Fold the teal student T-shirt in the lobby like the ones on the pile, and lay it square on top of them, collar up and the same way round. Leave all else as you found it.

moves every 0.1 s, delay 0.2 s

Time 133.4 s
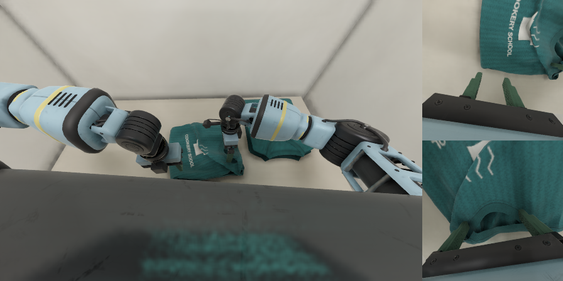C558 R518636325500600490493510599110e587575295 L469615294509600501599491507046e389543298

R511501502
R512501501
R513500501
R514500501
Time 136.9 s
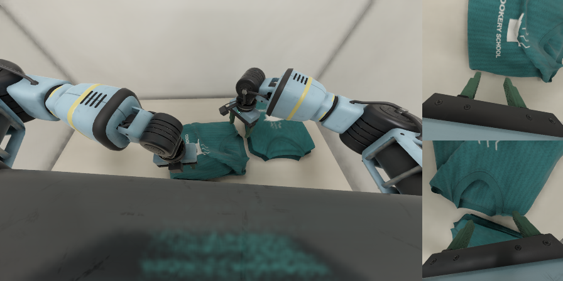C558 R530621343500600498435502576084e591563298 L481616297504600508600495507054e405544307

R491500510503483500497 L523502505504500502503e532499510
R490500509502483500500 L524502505504500502500e533500509
R491500508502483499497 L525503504504500502500
R491499508503483499500 L525503505505500502500
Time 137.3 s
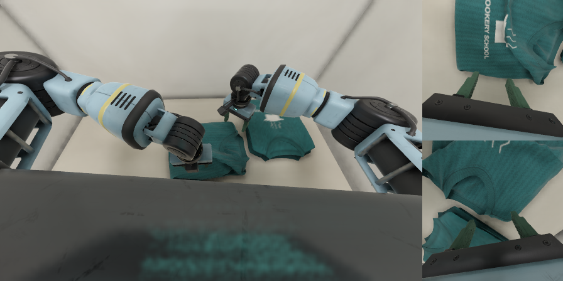C558 R526621347500600501417499556078e587562300 L491617299501599514600498507060e418545311

R491500508503484500497 L525503505505500501500
R490501507502484500500 L524503505505500501500
R491501506502485499500 L523503505505500500506
R491500505502486499500 L522503505505500500500
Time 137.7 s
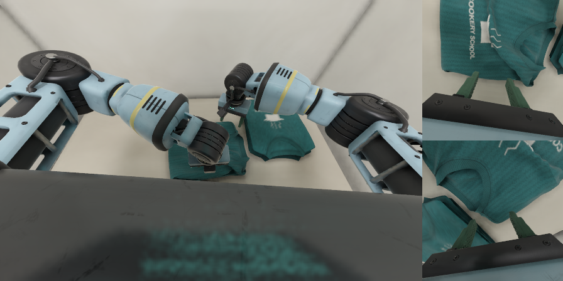C558 R522621351500600505406499533072e582561301 L502618301498598521600500507060e432546313

R491500505502486499495 L521503504505500500500e525500500
R492501505502487499500 L521503503505500500497e524500499
R492502503501488500500 L520503503504500500500e522501498
R493501503501489500500 L517503503503500500500
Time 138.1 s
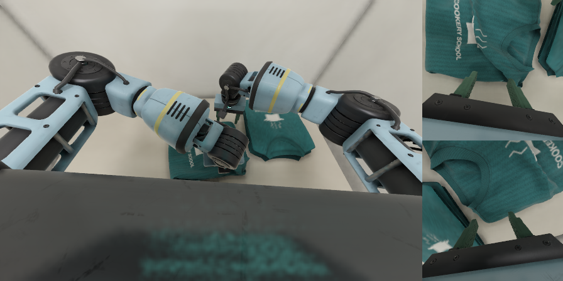C558 R518622353501600508401500512067e579560302 L511620303498596528600500507064e443547313

R493502502502490500497 L515503503503500500500
R493501502502491500507 L514503503503500500500
R494501501501493499500 L512502502503500500500
R497500501500496499500 L507501501
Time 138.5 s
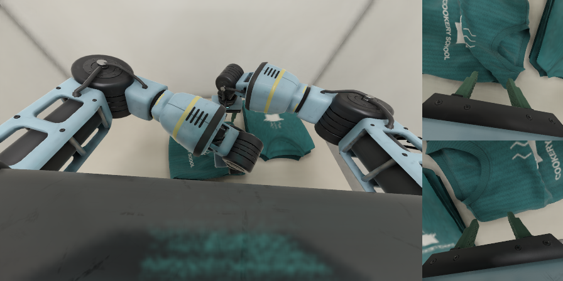C558 R515622354499599510400499496064e576560302 L519621304497595533600500508063e451548312

hold
hold
hold
hold
hold
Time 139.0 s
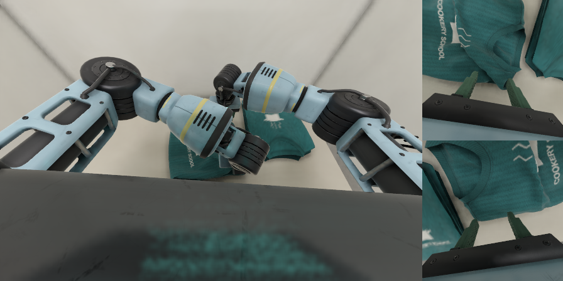C558 R514622354500599510400500493064e575560302 L520621304497594534600500508063e453548312

R500503500 L494501500499500500503
R500506500 L489502500499500500493
R499509500 L486504500498500500500
R499509500 L485505500497500500485
R499510500 L484507500497500500500
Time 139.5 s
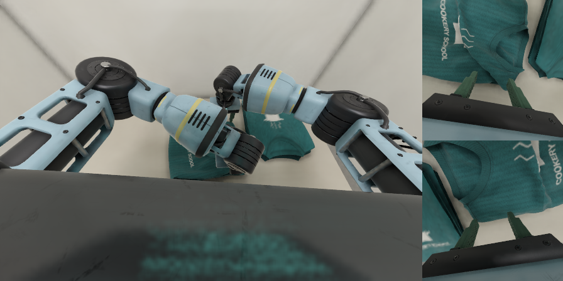C558 R514625354500599510400500493064e575561302 L516622304498595533600500507056e449549313

R499511500 L484508500497500500494
R499513499 L484509500497500500500e484501501
R500513500 L485510500497500499497
R500513500 L488511500
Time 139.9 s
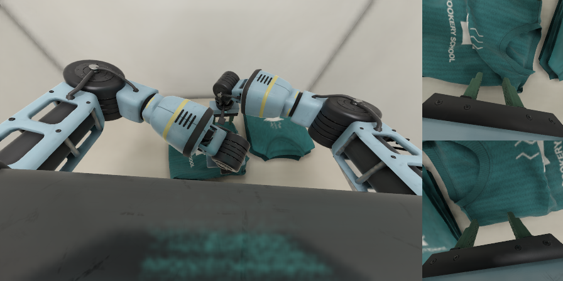C558 R514630354500599510400500493064e574563302 L509626304498596528600500507044e441550313

R499513500 L490513499499500500500
R499513500 L492514500
R500512500 L492515500
R499510500 L494515500
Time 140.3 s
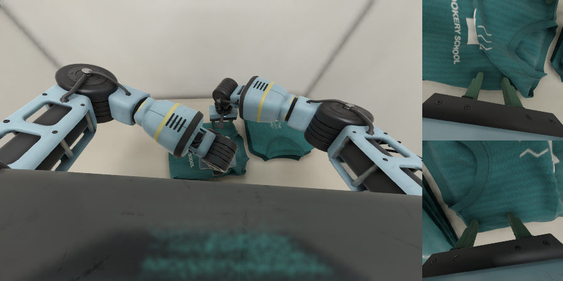C558 R513636354500599510400500493064e572566301 L505631304498597526600500507041e437553313

R499509500 L496515500499500500503
R499509500 L497513500
R500508500 L497511500500500500497e501503500
L496506499
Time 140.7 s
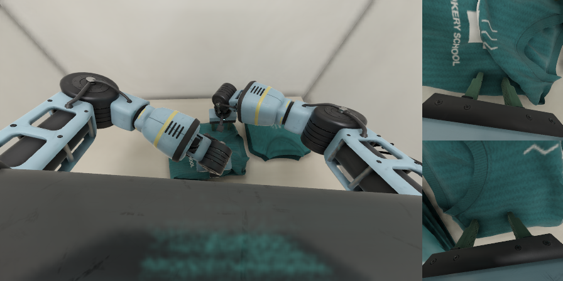C558 R513640354499599510400500493064e571568301 L502638304498597525600500507044e435557312

L495502499
L493500499
L492500498
L491500497
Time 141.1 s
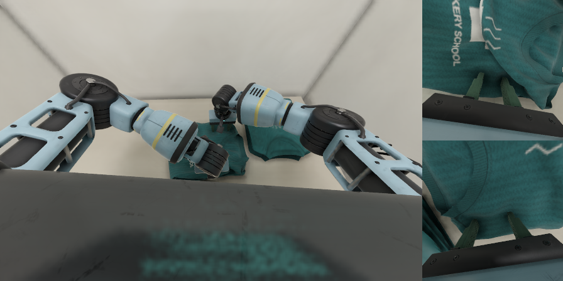C558 R513640354499599510400500493064e571568300 L500639304498597526600500507038e434557312

L490501498500500500505
L490501498
L490500498500500500497
L490500498
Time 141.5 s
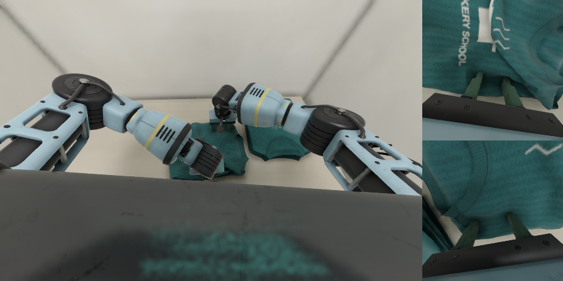C558 R513640354499599510400500493064e571568300 L496639302499597526600499507043e430557312

L491500498500500501497
L492500498
L494500499500500500500
hold
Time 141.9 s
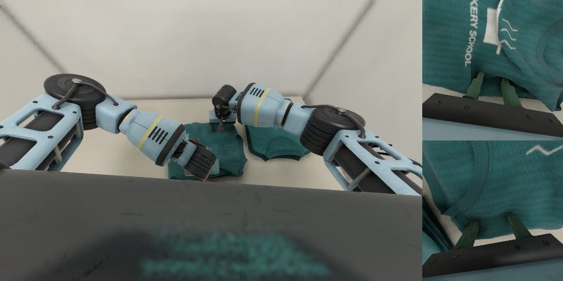C558 R513640354499599510400500493064e571568300 L492639302498597526600500507039e426557311

L499500500
hold
hold
L500495500500500500504
L500488500500500500503
